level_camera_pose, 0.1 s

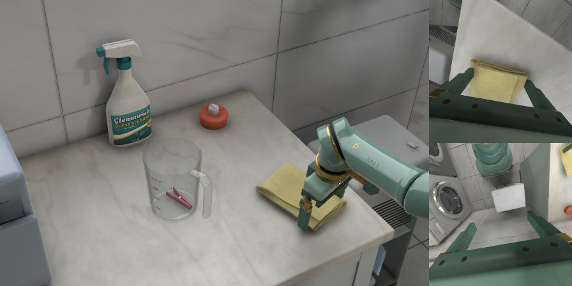R 551 545 1288, 0 100 0, -87 0 -49, 110. L 238 923 923, -1 99 16, -71 11 -69, 110. Camera 1750, 1 63 78, 100 -1 0
R638636572500600500413500451110 L559731481499599516429511431110

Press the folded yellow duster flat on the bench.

L560731481496599514428507430110
